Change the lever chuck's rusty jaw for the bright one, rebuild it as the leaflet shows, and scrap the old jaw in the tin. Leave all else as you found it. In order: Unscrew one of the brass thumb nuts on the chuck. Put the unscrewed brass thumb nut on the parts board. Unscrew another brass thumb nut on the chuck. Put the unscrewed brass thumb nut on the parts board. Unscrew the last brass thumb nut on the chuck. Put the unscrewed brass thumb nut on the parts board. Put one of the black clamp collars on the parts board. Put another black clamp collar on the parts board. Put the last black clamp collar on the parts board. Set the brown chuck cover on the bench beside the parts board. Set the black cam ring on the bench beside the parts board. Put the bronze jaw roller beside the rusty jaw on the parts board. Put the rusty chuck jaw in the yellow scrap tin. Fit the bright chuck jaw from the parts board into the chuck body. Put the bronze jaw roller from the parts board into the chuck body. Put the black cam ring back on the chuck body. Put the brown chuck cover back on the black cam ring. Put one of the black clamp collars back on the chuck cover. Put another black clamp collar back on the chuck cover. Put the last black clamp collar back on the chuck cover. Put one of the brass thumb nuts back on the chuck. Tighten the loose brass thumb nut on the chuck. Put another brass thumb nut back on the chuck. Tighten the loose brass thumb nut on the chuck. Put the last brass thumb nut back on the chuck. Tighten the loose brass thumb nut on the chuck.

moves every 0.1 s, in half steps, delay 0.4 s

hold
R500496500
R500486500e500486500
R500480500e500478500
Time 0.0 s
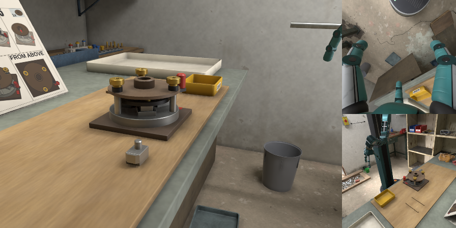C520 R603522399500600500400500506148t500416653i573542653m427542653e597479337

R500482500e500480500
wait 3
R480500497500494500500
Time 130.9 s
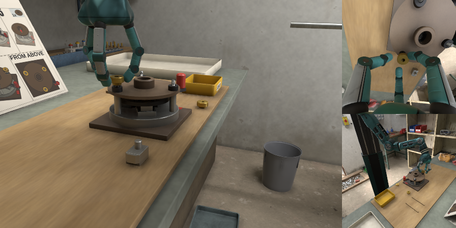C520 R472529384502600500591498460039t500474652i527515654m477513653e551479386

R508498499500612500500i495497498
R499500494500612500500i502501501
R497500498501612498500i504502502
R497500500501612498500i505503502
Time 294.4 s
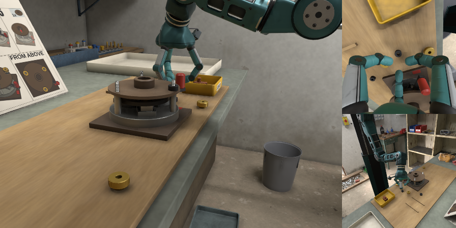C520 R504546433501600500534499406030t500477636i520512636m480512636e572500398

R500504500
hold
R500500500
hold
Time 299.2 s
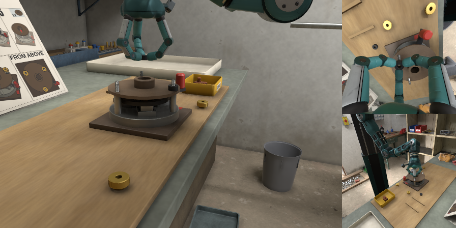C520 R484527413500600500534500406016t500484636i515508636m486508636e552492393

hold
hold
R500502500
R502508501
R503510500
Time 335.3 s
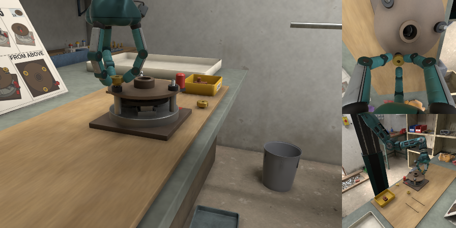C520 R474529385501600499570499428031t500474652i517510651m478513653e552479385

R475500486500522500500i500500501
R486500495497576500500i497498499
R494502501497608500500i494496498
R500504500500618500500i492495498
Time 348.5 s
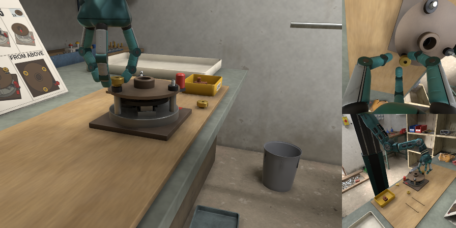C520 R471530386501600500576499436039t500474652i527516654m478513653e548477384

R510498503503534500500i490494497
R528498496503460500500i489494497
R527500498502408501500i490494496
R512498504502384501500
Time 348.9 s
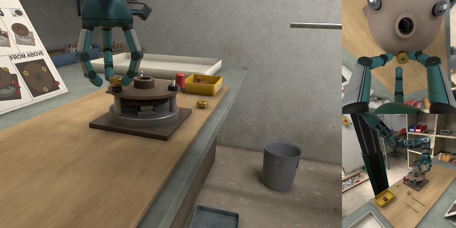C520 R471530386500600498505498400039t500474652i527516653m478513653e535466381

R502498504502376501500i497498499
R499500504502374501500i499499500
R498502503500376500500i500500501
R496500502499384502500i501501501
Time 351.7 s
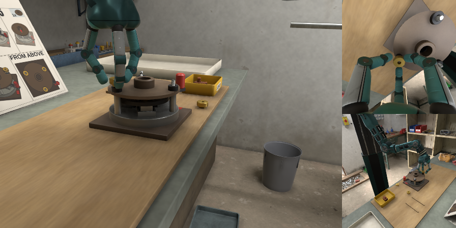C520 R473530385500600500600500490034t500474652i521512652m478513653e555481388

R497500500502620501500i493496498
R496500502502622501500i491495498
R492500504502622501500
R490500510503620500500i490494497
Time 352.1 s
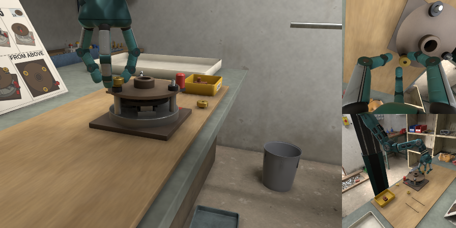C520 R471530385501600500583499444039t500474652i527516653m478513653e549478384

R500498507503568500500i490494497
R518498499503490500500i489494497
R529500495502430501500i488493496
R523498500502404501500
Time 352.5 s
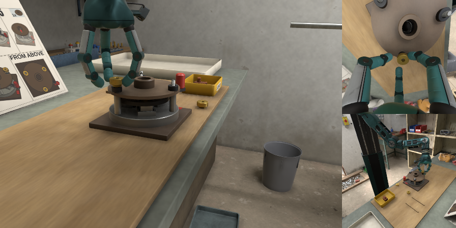C520 R471531386500600499514499401039t500474652i527515654m478513653e536467381

R509498504502394501500
R501500506502390501500i498499499
R498502503502390501500i500500499
R498502503500390500500i501501500
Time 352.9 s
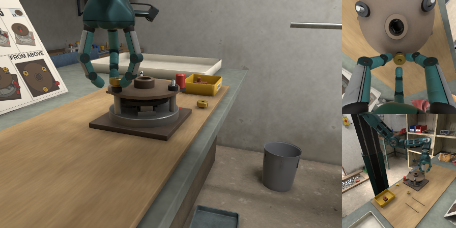C520 R474531385500600499526499403032t500474652i518511651m478513653e545475382

R498500503500400500500i502501501
R498500503500428503500i502501501
R500500503500460503500i502501501
R502500501500484500500i503502501
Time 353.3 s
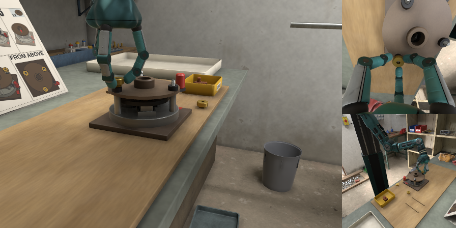C520 R474530385500600500586500449032t500474652i518510650m478513653e555481386

Ri503502501
hold
hold
hold
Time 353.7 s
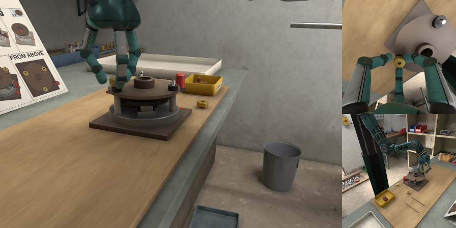C520 R474530386499600500600501491033t500474652i520512652m478513653e557482389

hold
R502502501
R503502500
hold
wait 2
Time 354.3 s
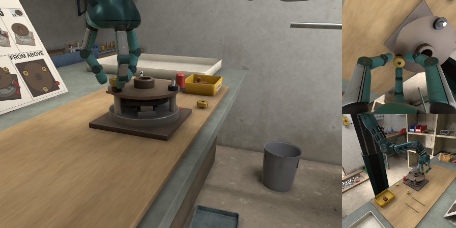C520 R474530386500600500600500491035t500474652i522513652m478513653e557482389

R484498491
R473498482500506500500
R477500487500544500500
R490500500500588500500
R496500505499614502500i495497499
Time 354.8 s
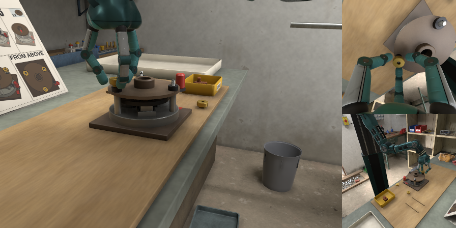C520 R474531386500600500600500491035t500474652i522513652m478513653e556482389

R498500503499618502500i494497498
R497500500500618500500i493496498
R493498502500620500500
R491498506502620501500i492495498
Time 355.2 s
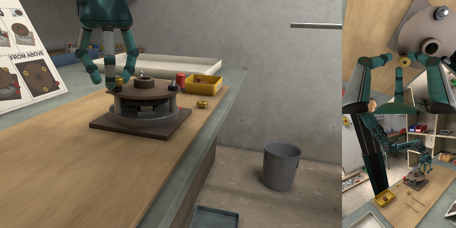C520 R471530385501600500589500454039t500474652i527516654m478513653e550479385

R491498508503606500500i491495497
R508498503503536500500i490494497
R525498497500462500500i489494497
R529500495500414500500i489494496
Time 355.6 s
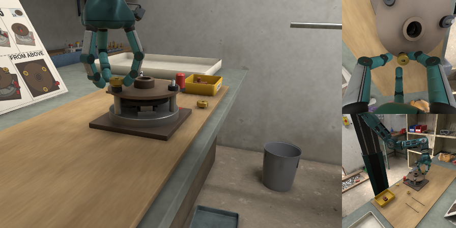C520 R471531386500600499526499403039t500474652i527516654m478513653e538470381

R516498502500398500500
R505500504500392500500i498499499
R499502504500390500500i504502502
R499502502500390500500i506503502
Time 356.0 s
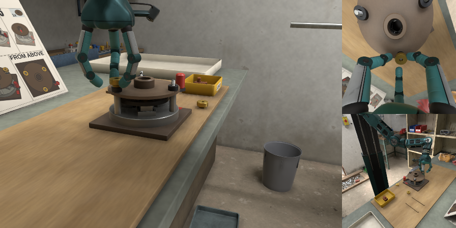C520 R474531385500600499515499401034t500474652i520512652m478513653e543474381

R497500500499390502500
R499498502500410503500
R500498503500442503500
R502498501499470502500
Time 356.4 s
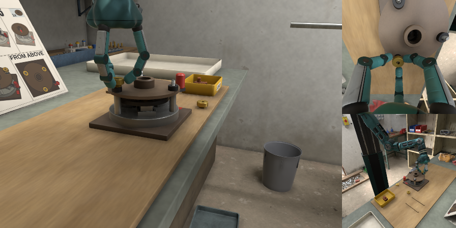C520 R474531385501600500585499447033t500474652i520511652m478513653e554481386

hold
R500502500
hold
Rm501499500
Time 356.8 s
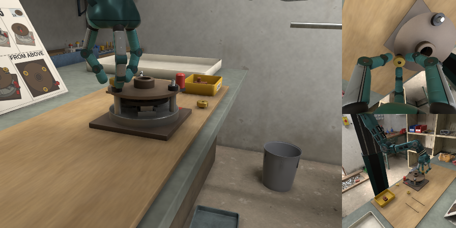C520 R474530386500600500599500489035t500474652i522513652m478513653e557482389

Rt500505500i496498500m505497500
R502500501501502498500
Rt500505500m505497500
R500500500500504500500t500505500i496498500m505497500
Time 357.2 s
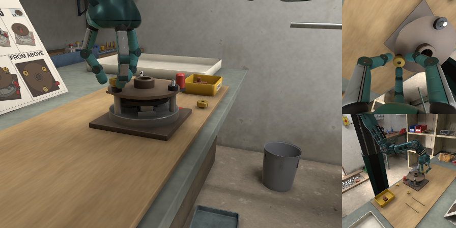C520 R474530385500600500600500492035t500474652i522513652m478513653e557483389

R500500500500526500500t500501500i496498500m501500499
R501500498500558500500t500499499i496498500
R501502498500590500500t500503499i499500500m504498499
R498502499500610500500t500509497i494496497m510494496
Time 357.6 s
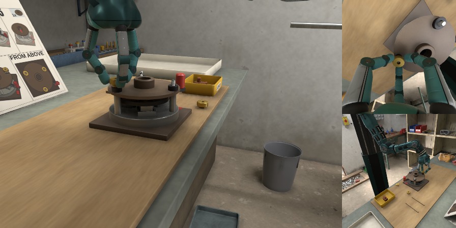C520 R474530386500600500600500491026t500479653i519511652m482511653e557482389

R498500499501622498500t500514495i488493493m516491493
R498502499501624498500t500516493i484491491m519489490
R498502499501624498500m518489490
R500500500500624500500
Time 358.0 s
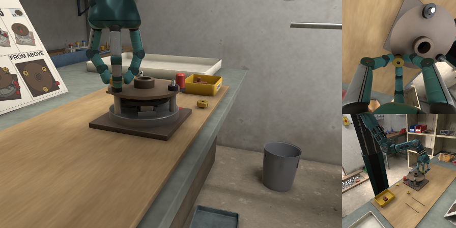C520 R475530386500600499585500448024t500479653i517510653m482510653e553480385

R500500500503594500500t500514494m517490491
R500500500501548498500
hold
R502500501
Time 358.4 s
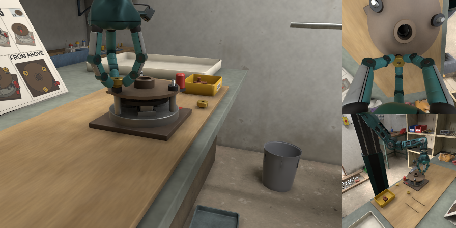C520 R474531385500600499504499400022t500480653i516509652m484509653e540471381

Rm516490491
R502500501500498500500t500506497i493495496m508495496
R502500501500494500500t500499500i500500501m501500500
R502500501500474500500t500499500i501500500m499500500
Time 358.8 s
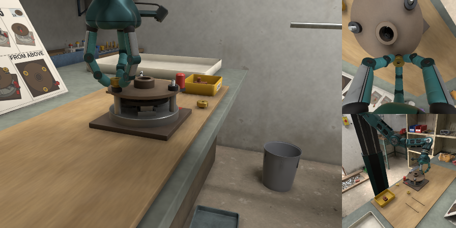C520 R474531385500600500483500402022t500480653i516509652m484509653e536467380

R500500503500442500500t500498500i501501500m499501500
R500502500500410500500t500498500i502501499m499501499
R500502500500390500500t500497500i502501499m498501499
R500500500499380502500t500498500
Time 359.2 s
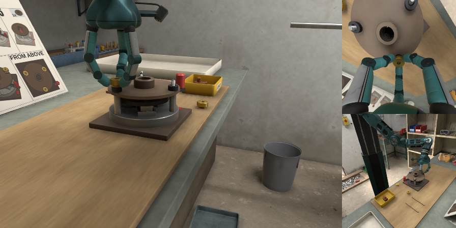C520 R474531385500600500486500401024t500479653i517510653m482510653e537469380

R499498502499376502500i501501500m498501500
R499498502499376502500
R500500500499378502500
R499500502499406504500
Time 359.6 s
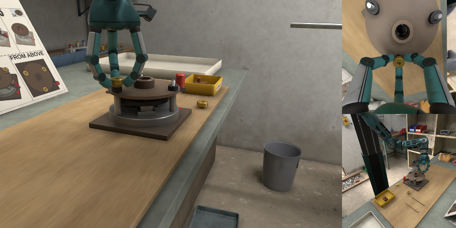C520 R474531385501600500549499413029t500476653i519511652m481511652e549478383

R499500502499452504500
hold
hold
hold
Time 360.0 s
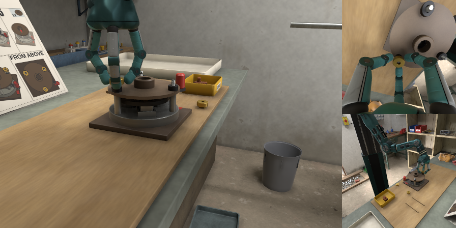C520 R474531385501600500598499480031t500476653i520512652m479512653e557482388

R500500500t500506500i497498501m505497500
R500500500501502498500
Rt500506500i496498500
R500500500500510500500t500500499i495497500m501500500
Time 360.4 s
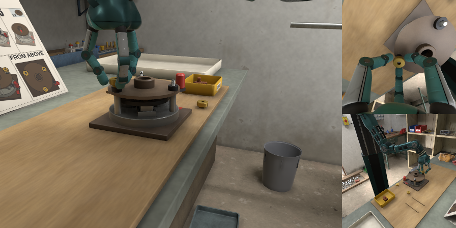C520 R474531385499600500600501491031t500476653i520512652m479512653e557483389

R501500498498538499500t500506498i493496497m507496497
R503500500498570499500t500511495i488493493m513492493
R501500498500598500500t500512495i488493493m514492493
R500500497501616498500t500513494i487493493m515491492
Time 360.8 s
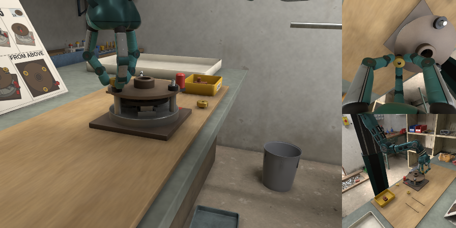C520 R474531386500600500599500488025t500480653i518510653m482511653e557482388

R500498497501624498500t500514493i486492492m516490491
R498498499503626500500m517490490
R498498499503626500500
R498498499501618498500t500514494i485491492
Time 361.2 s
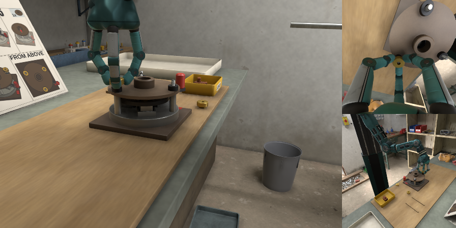C520 R474531386500600499581499441022t500480653i516509652m483510653e552480385

R497498500501576498500
R497496500501532498500
hold
hold
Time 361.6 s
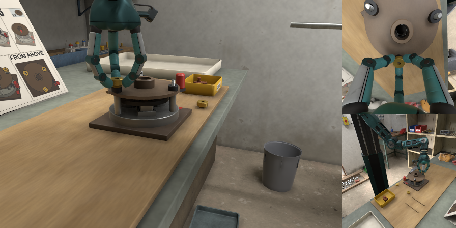C520 R475531385500600500506500400021t500481652i516509652m483510652e539470381

R500498500500498500500t500511496i489493494m512492494
R500498500499490502500t500504498i496498498m504497498
R500498500499460502500t500499500i501500500m499500500
R499500502500428500500t500499500
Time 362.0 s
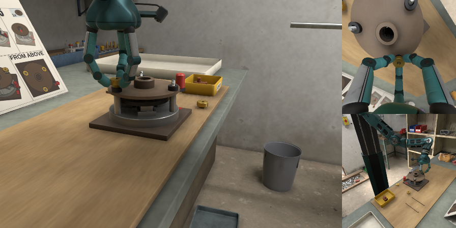C520 R474531385501600500483500401021t500481653i516509652m483510652e536467380

R500500500500400500500t500498500i501501500m499501500
R501500498500386500500t500498500i501501500m498501500
R502500501500378500500t500497499i501501499m497502500
R500500503500376500500m498501499
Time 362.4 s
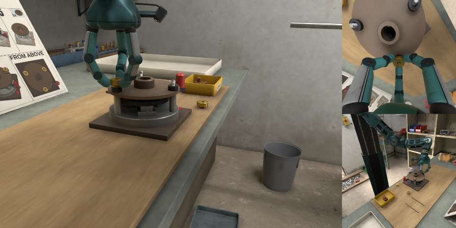C520 R474531385500600500501500400025t500479653i518510653m482510653e540471381

R502500504499378502500t500499500m499500500
R502500501499386502500
R500500500499424502500t500501500
R497500500499466502500i501500500
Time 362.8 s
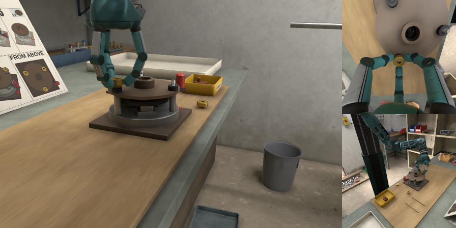C520 R474531385501600500573499432030t500476652i519511652m480511652e552480385

R500502500
R502502501500500500500
Rt500502500i499499500m502499500
R501500498500502500500t500505500i496498500m504497500
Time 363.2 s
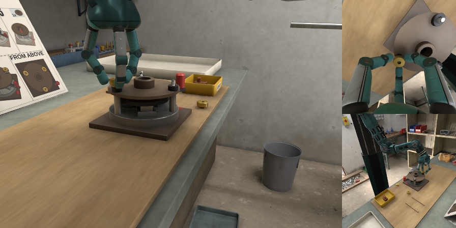C520 R474530385500600500600500491030t500476653i520511652m480512652e557482389

hold
R501500498500504500500t500505500i499499500m505497500
R501500498500508500500t500502499i498499499m503498499
R501502498500534500500t500506497i491495496m509495495
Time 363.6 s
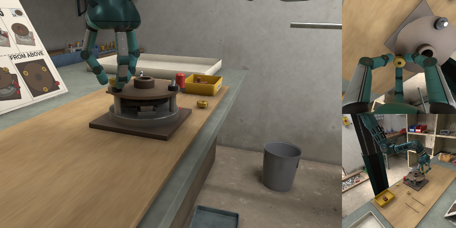C520 R474531386500600500600500492029t500477652i520511652m481511653e557482389

R500502500500566497500t500509495i487493493m512493493
R500502500500598497500i488493494
R502500501501616498500m509495495
R502500501502624501500t500510496m510494495
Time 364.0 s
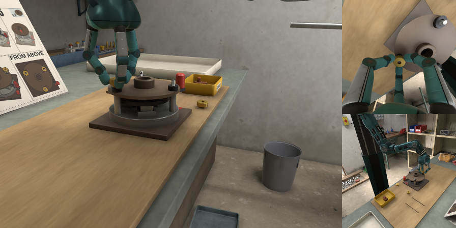C520 R474531385500600500599500487024t500480653i519511653m483510653e557482388

R502500501502624501500t500512495i487492494m511493494
R503500500501626498500t500513494i486491493m513492493
R500498500501620498500t500514494i487492493m515491492
R500498500501582498500i487491493
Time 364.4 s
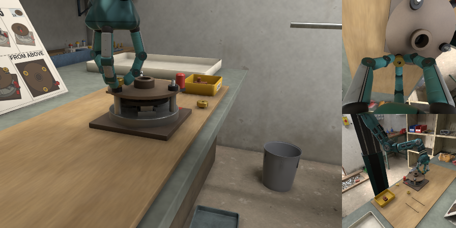C520 R474531385500600499568499426022t500480652i517510652m485509652e549478383

Ri486491493
R503498500500508500500
Ri487491493m514491492
Rt500511495i490493495m512492494
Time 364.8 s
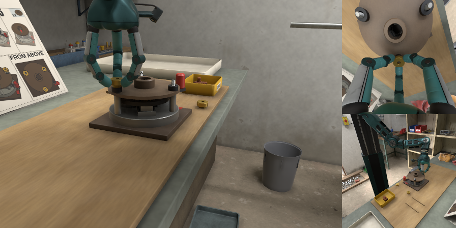C520 R474531385500600500491500400022t500480652i517510651m484509652e537468380

Rt500504498i497498498m505497498
Rt500499500i501500500m501500500
Rt500499500i501501500m499500500
Rt500499500i502501500m499501500
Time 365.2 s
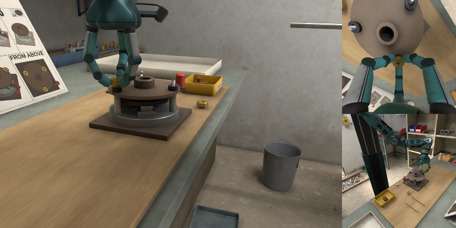C520 R475531385500600500484500401022t500480652i516509651m483510652e536467380

Rt500498500i502501500m498501500
R499500502t500495500i505503500m495503499
Rm494503499
Ri504502501m496502500
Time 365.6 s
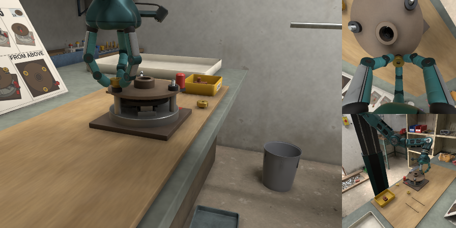C520 R475531385500600500484500401026t500478653i518510652m482511653e536467380

hold
hold
hold
R500498500
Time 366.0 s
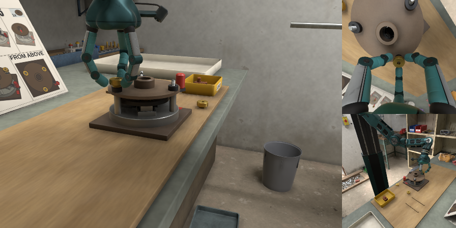C520 R474531385500600500483500401035t500473653i522513652m477513652e536467380

R500492500
R501484498
R501474498
R502468501
R504470511500498500500
R508476526500492500500
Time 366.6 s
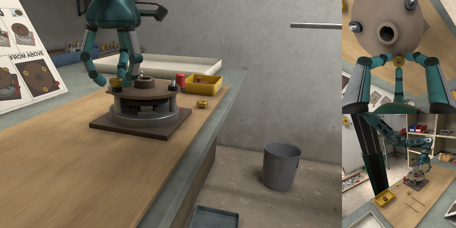C520 R474530385500600500483500401037t500473653i523513653m476514652e536467380

R515484546500486500500
R519488564500478500500
R526494582500472500500
R532496594500468500500
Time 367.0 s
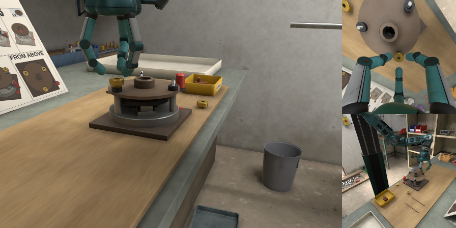C520 R475524386500600500484500401037t500473653i523513653m476514652e538469381

R535500599500468500500
R532504600500466500500
R530516596500466500500
R528528592500466500500
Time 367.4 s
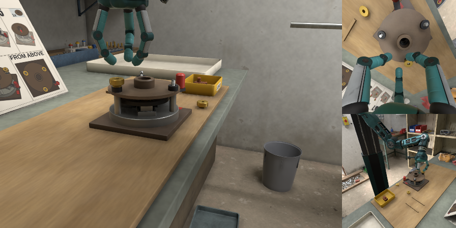C520 R479522401500600500501500400037t500473653i523513653m476514652e545476389

R525546579502470501500
R520560563502472501500
R516568542502474501500
R511566526502478501500
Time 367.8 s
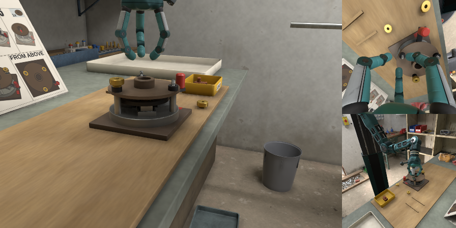C520 R486524421500600499525499403037t500473653i523513653m476514652e555481397

R504556511502482501500
R502546504500488500500
R499534502500492500500
R499524502
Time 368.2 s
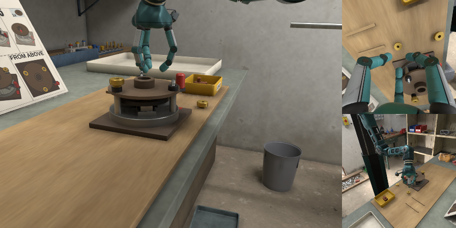C520 R489536433500600500543500410037t500473653i523513653m476514652e561484400

hold
R502504501
hold
hold
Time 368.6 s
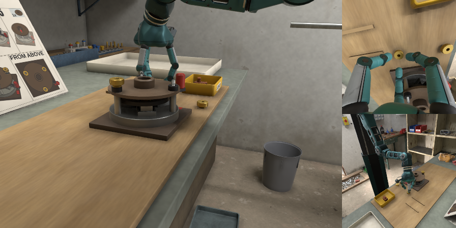C520 R490545434501600500551499414037t500473653i523513653m476514652e562484401

hold
hold
hold
R498498499
